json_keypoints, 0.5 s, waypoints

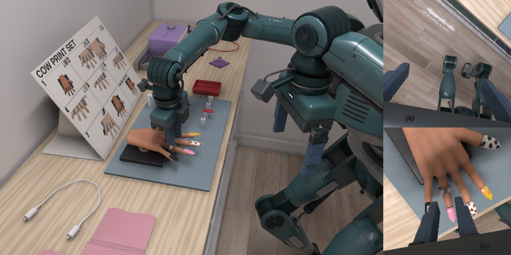R 538 -64 102, -11 -14 -98, -60 -78 17, 24. L 367 219 277, 0 0 -100, 0 -100 0, 110. Base. Camera 635 644 666, -16 -78 -60, -98 19 1
{"right": {"points": [550.8, -47.8, 220.0, 551.0, -47.0, 98.0, 524.4, -81.3, 105.7]}, "left": {"points": [366.9, 218.6, 396.9, 367.0, 153.6, 276.9, 366.9, 283.6, 276.9]}, "base": [0.0, 0.0, 0.000]}

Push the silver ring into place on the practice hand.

{"right": {"points": [536.4, -55.2, 263.0, 559.0, -23.4, 137.4, 497.7, -110.7, 150.3]}}
